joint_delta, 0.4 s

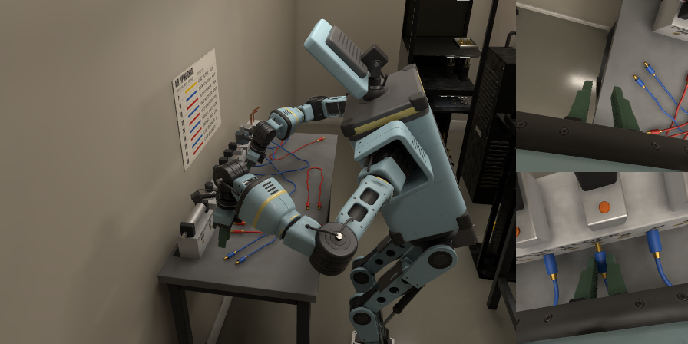R joints 95 38 -81 98 51 -76 61, 596 -186 48, 42 0 -91, 1 -100 0, 13. L joints 78 69 -35 105 77 -103 28, 486 446 187, 17 0 -99, 2 -100 0, 28. Torso joints 417. Base. Camera 148 1340 916, 22 -85 -48, -97 -23 -4

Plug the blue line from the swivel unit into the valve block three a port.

R507482494450498532480487 L500496498495497500498500 T501 B500500500
